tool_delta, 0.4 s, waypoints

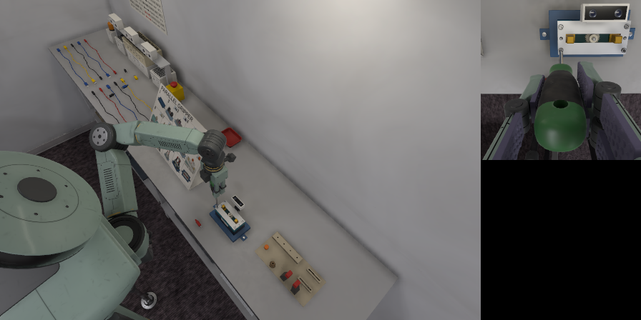R -63 866 509, 0 100 0, 64 0 -77, 30. Base. Camera 1094, 2 81 59, 100 -3 0

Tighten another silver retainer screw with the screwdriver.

R500500499500500403470 B500500500
